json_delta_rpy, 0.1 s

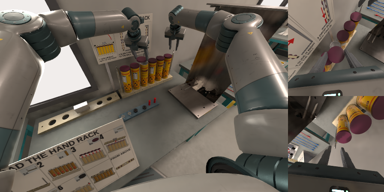R 890 -423 313, 42 -32 -85, 61 79 0, 40. L 772 -134 316, 43 -26 -87, -51 -86 1, 72. Base. Camera 135 -18 624, 66 -14 -74, -21 -98 0

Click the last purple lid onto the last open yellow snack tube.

{"left": {"position": {"x": 7.7, "y": -4.6, "z": -6.2}, "rotation": {"roll": -0.9, "pitch": -1.9, "yaw": 0.0}, "grip": 0.47}}
